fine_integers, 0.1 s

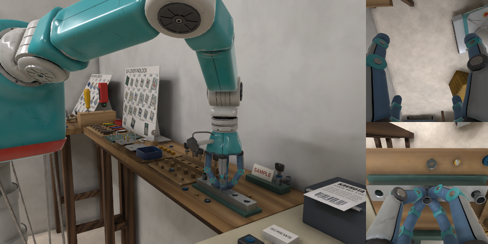R 326 -508 31, 0 -1 -100, 89 46 -1, 8, tips 0 -11 123, 11 0 122, 0 11 122, -10 0 122. L 269 502 238, 0 0 -100, 42 -91 0, 126, tips 0 73 123, 73 0 123, 0 -73 123, -73 0 123. Base. Camera -240 -864 294, 75 64 -18, 65 -76 0
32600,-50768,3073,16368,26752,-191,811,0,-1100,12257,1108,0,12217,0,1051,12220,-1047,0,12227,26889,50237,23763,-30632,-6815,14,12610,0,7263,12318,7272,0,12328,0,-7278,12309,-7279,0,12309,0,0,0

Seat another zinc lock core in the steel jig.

32596,-50756,3077,16367,26751,-187,0,0,-647,12021,435,0,11924,0,349,11906,-341,0,11910,26881,50239,23761,-30632,-6815,22,12610,0,7273,12311,7235,0,12268,0,-7281,12308,-7280,0,12308,3,0,-1
